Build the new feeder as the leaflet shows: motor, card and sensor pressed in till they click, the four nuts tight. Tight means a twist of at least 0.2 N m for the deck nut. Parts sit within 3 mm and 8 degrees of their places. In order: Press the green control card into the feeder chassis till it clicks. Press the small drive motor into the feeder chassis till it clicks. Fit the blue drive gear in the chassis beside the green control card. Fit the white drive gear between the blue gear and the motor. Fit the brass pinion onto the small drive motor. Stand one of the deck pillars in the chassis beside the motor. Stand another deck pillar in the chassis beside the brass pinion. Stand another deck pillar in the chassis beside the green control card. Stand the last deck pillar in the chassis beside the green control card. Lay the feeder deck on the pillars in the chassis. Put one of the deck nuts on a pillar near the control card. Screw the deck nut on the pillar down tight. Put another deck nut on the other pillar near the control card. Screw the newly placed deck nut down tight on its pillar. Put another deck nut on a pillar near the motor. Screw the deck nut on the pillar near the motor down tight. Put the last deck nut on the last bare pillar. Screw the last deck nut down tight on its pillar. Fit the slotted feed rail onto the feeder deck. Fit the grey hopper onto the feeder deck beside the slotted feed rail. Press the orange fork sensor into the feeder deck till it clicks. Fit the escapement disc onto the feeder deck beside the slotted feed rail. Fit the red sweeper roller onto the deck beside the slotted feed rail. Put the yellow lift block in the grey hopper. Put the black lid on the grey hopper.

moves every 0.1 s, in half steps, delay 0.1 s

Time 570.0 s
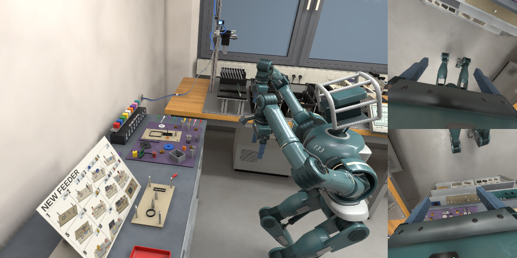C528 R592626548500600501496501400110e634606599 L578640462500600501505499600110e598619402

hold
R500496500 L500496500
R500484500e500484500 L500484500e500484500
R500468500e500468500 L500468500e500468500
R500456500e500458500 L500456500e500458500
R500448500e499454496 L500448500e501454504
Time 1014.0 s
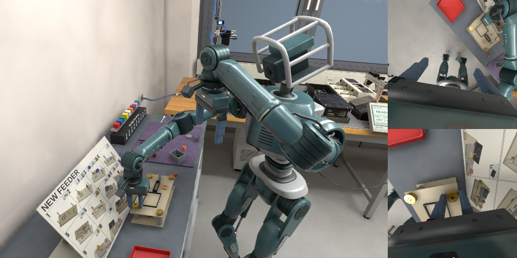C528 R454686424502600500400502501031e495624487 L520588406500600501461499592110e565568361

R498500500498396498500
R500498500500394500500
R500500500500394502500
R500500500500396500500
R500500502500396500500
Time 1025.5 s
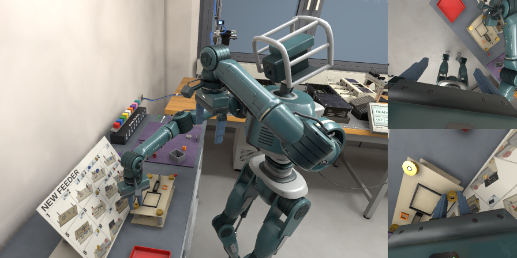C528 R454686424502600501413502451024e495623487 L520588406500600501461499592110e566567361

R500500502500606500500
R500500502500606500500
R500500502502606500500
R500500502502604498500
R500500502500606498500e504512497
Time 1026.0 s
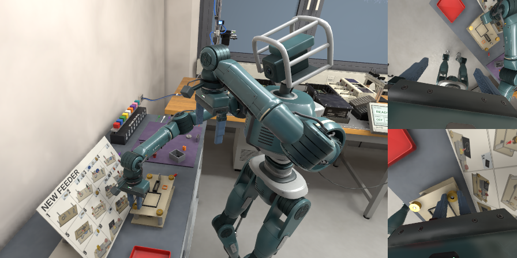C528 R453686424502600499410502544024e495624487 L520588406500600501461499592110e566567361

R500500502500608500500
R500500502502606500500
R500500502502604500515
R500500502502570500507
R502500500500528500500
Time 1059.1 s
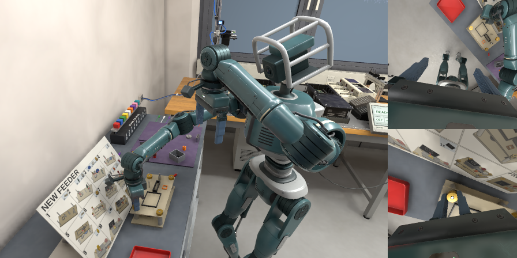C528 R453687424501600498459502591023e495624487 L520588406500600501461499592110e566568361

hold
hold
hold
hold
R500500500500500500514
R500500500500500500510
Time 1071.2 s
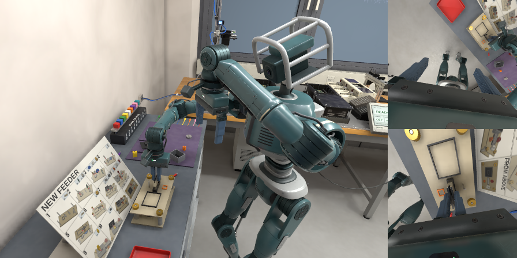C528 R471676454502600499401502515012e489626528 L520588406500600501461499592110e566568361

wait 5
R500500500
R500504500
R500506500
R500506500
R500508500
R500508500
R500506500
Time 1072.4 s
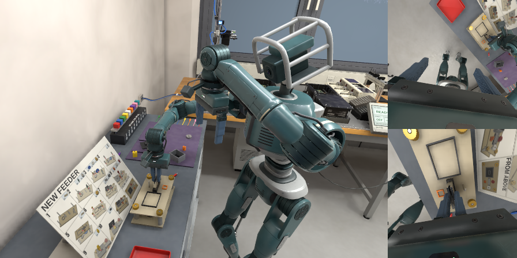C528 R471678454502600499401502515012e489627528 L520588406500600501461499592110e566568361

R500506500
R500506500
R500506500
R500504500
R500504500
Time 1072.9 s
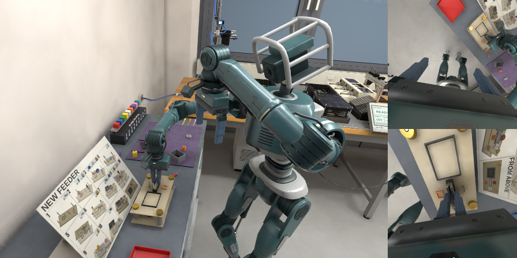C528 R470680454502600499401502515012e490627528 L520588406500600501461499592110e566568361

R500504500
R500508500
R500510500
R500510500
R500508500
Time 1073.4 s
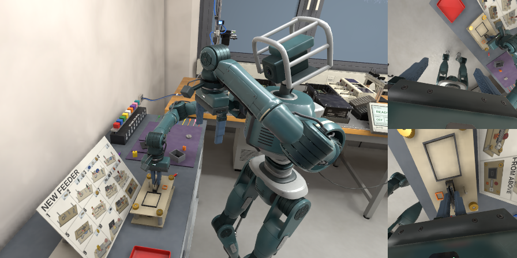C528 R470682454502600499401502515012e490628528 L520588406500600501461499592110e566568361

R500508500
R500508500
R500500500
hold
hold
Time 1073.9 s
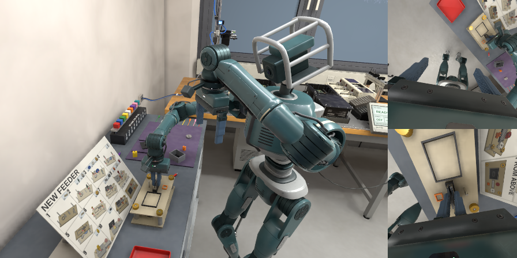C528 R470684454501600499401502515012e490629528 L520588406500600501461499592110e566568361

hold
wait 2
R500500500500500500514
R500500500500500500508
hold
hold
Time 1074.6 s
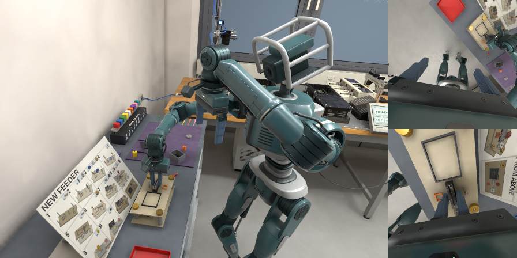C528 R470684454502600499401502515020e490629528 L520588406500600501461499592110e566568361

hold
R500494500
R500484502
R501466504
R502448508500498500500
R504452532500490500500
R511472565502480500500
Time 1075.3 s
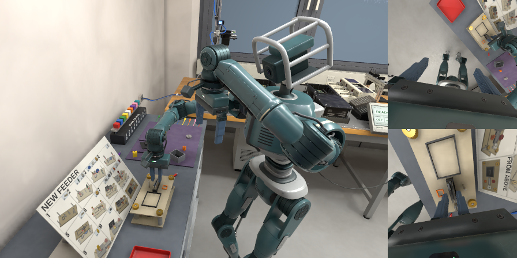C528 R471677455501600499401502514020e489626529 L520588406500600501461499592110e566568361

R517490586500474500500
R520498590500472500540
R520500592500472500540
R520500590502472498540
R520502590502470498540
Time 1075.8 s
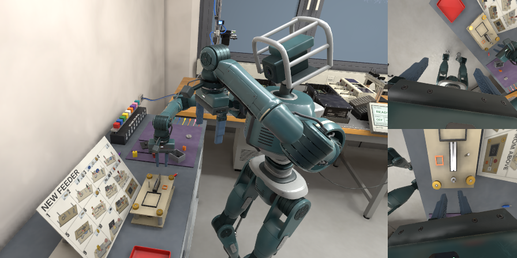C528 R475673474501600499400501494027e494622550 L520588406500600501461499592110e566568361

R520506590500470500532
R521508588500470500500
R521512586502468500500
R520514584502466500500
R522516581500466500500
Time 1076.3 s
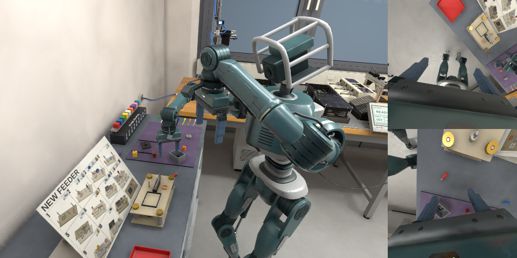C528 R481675500501600500407501464072e507616571 L520588406500600501461499592110e566568361

R521516577500466500500
R520518573500466500500
R522520569500468498500
R521520565500472498500
R516522552500478500500
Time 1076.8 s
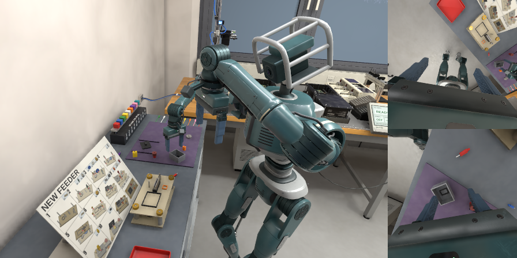C528 R487679521501600500423501436072e523607585 L520588406500600501461499592110e566568361

R511530537502484500500
R506532521502490500500
R502528512
R501520504500498500500
R500512500
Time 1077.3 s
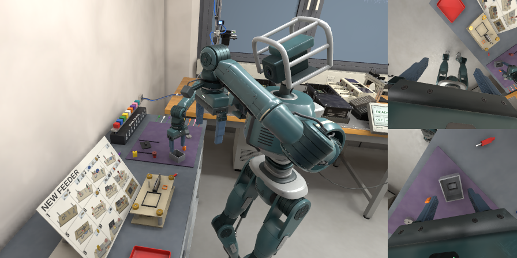C528 R490687530501600501432501427072e528604588 L520588406500600501461499592110e566568361

hold
hold
R500500500
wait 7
R500504498500500500496
R500508498
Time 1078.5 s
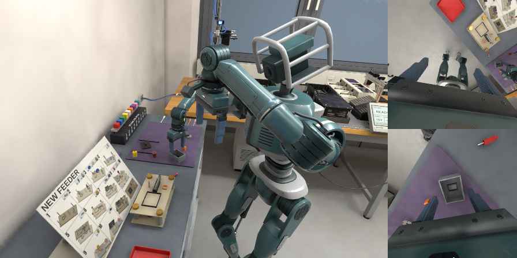C528 R490688530501600501432501426072e528605588 L520588406500600501461499592110e566568361

R500512500
R502518500
R502524498
R501526496
R500524498
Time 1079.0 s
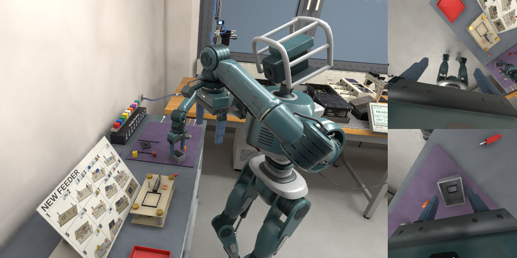C528 R490692530501600501432501426068e526606587 L520588406500600501461499592110e566568361

R500520500
R500518500
R500514500
R500510500
R500508500
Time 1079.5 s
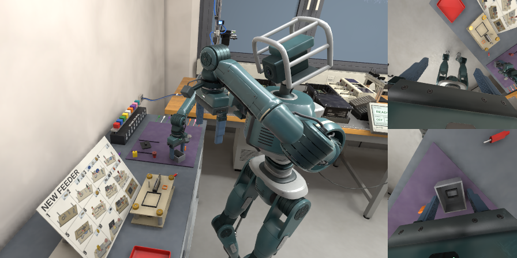C528 R490698529501600501432501426068e525608586 L520588406500600501461499592110e566568361

hold
R500502500
hold
R500500500500500500460
R500500500500500500460
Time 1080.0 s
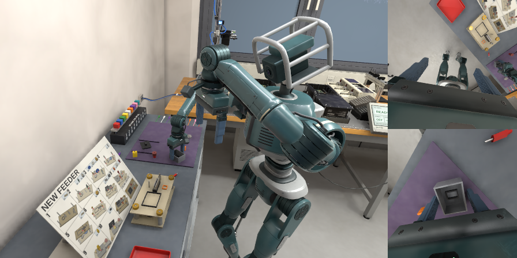C528 R490699529501600501432501426068e524609586 L520588406500600501461499592110e566568361

R500500500500500500460
R500500500500500500460
R500500500500500500490
R500500500500500500490
R500500500500500500490
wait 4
R500488500
R500474500
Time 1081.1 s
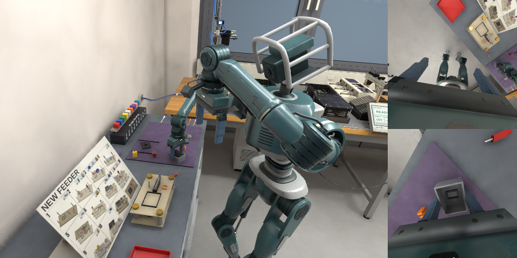C528 R490699529501600501432502426055e524609586 L520588406500600501461499592110e566568361

R500454498500502500500
R496436491500504500500
R490430467500514500500
R483436442500524500500
R478450421500530500500
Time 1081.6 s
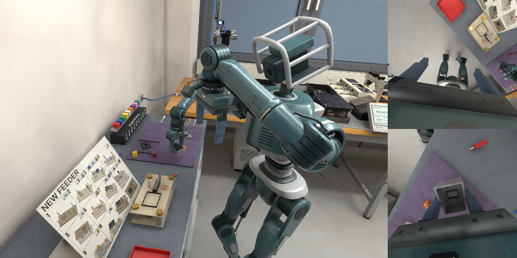C528 R489685526501600501429501430055e526606587 L520588406500600501461499592110e566568361

R476460409500534500500e433536450
R476470407500536500500
R474474407500536500500
R475476405500536500500
R477478401498534500500
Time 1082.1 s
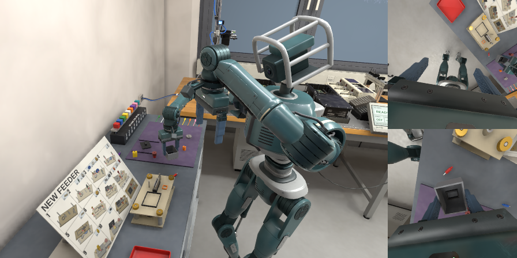C528 R482675503502600501411502455055e509616573 L520588406500600501460499592110e566567361

R479486402500532500500
R479490402500532500500
R477494403500532502500e456512409
R477498403498530502500
R479498400498528500500
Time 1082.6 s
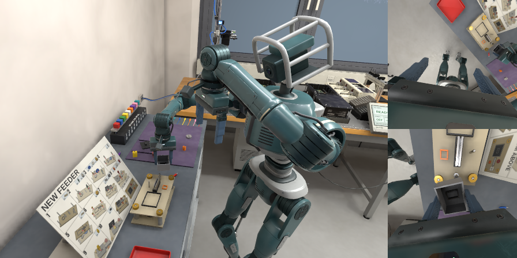C528 R475671473502600500401502488055e494622549 L520589406500600501461499592110e566567361

R479496400500528500500
R480498400500524500500
R481502402498520502500
R485504411498514502500
R487506421498510500500
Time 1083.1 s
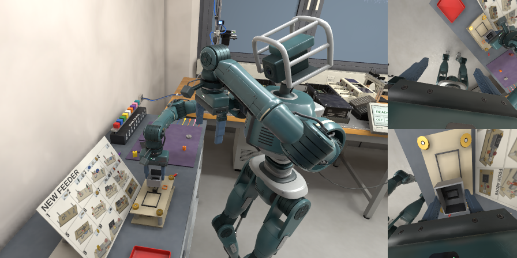C528 R470671447502600500401502510055e488624523 L520588406500600501461499592110e566567361

R491518443500506500500
R495532466500504502500
R497534484
R499528496498500500500
R500518500
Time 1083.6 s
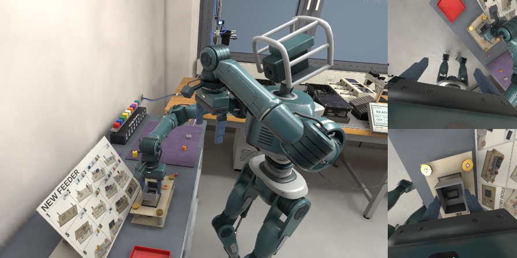C528 R468677435501600500401501515055e489625508 L520588406500600501461499592110e566568361

R500510500
hold
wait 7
R500502500
R500506498
R500510498500502500500
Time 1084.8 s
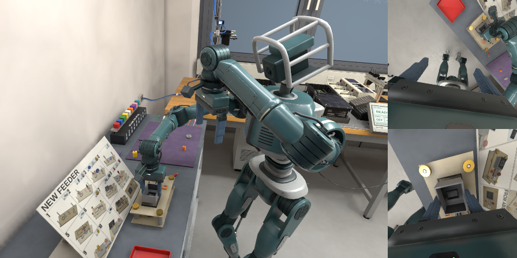C528 R468679435501600499401502515055e490626509 L520588406500600501461499592110e566568361

R500510500
R500508500
R498506500
R500506500
R500506500
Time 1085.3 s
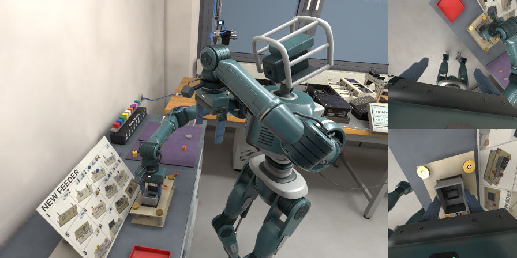C528 R468682435501600499401502516055e490627508 L520588406500600501461499592110e566568361

R500506500
R498506500
R500508500
R500506500
R500506500
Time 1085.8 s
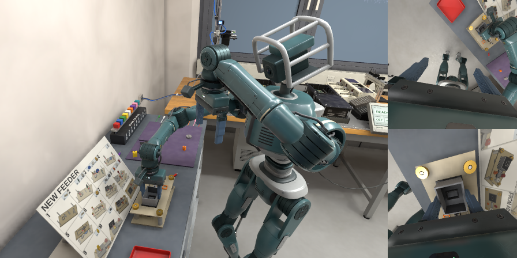C528 R468684435502600499401502515055e490628508 L520588406500600501461499592110e566568361

R498506500
R498506500
R500500500
hold
hold
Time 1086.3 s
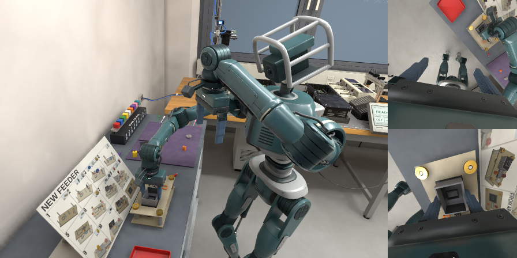C528 R468684435501600499401501516055e490628508 L520588406500600501461499592110e566568361

hold
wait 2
R500500500500500500514
R500500500500500500511
hold
hold
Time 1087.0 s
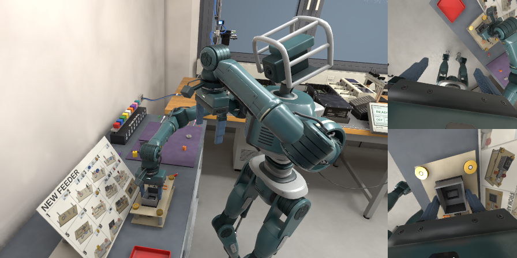C528 R468684435501600499401501516065e490628508 L520588406500600501461499592110e566568361

R500494500
R500484500
R498466502
R500448508500498500500
R506452531500492500500
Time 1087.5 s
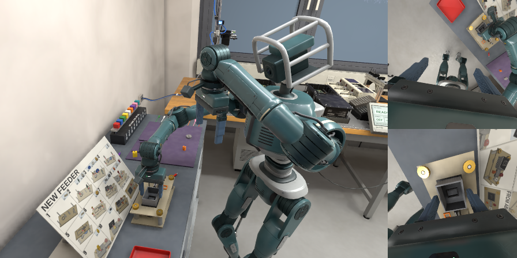C528 R468680435501600499401501516066e490627508 L520588406500600501461499592110e566568361

R513474565500486500500
R515492589500482500500
R518500594502478498500
R521502596502478498500
R521502596500478500500
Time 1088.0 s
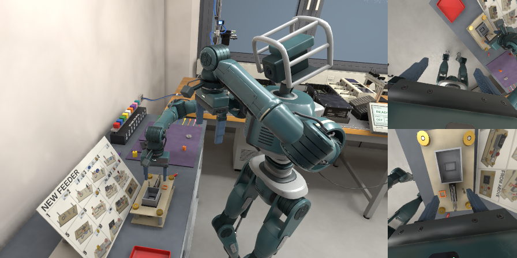C528 R471673453501600499400501502066e489624527 L520588406500600501461499592110e566568361

R519502598500478500462
R519504598502478498500
R518506594502476498500
R520508594500476500500
R525510595500476500500
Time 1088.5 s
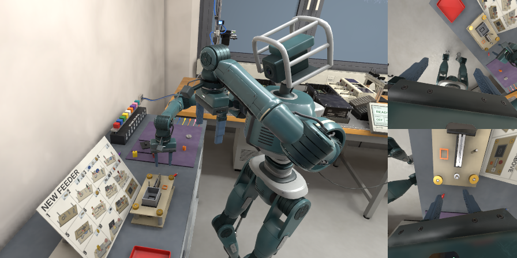C528 R476674476501600500401501483049e496622552 L520588406500600501461499592110e566568361

R527512595502474500500
R527514595502474500500
R526516591500474498500
R526518593500472498500
R526518591500472500500
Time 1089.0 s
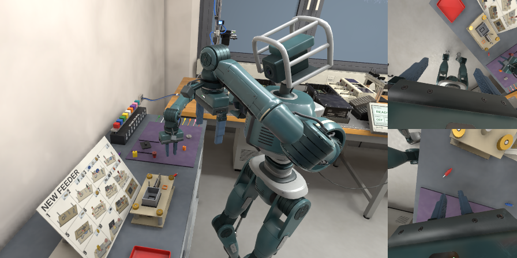C528 R484678504501600500409501458028e511615575 L520588406500600501461499592110e566568361

R528520592502472500500
R528520592502472500500
R526518591500474500500
R528518590500472500500
R529516586500472500500
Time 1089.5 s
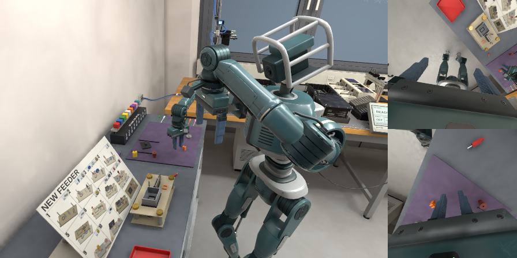C528 R491683529501600501423501436028e530602589 L520588406500600501461499592110e566568361

R527514578500476500500
R523516567500480500500
R518518551500482500500
R513520536502488500500
R508520521502494500500
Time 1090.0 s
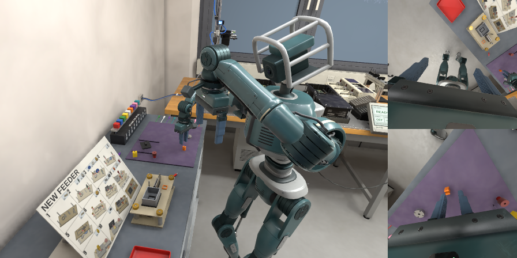C528 R498687549500600500439501421028e543591593 L520588406500600501461499592110e566568361

R502518510
R500514502
hold
hold
R500500500
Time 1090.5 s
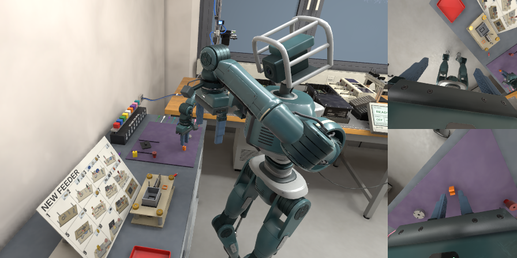C528 R499691552501600501441501419028e542591593 L520588406500600501461499592110e566568361

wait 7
R500504500500500500496
R498508502
R498516502
R498520502
R498524502
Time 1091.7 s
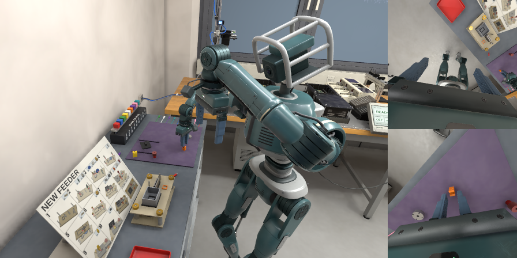C528 R499694552501600501441501419024e541592593 L520588406500600501461499592110e566568361

R500526502
R500524500
R500518500
R500512500
R500508500
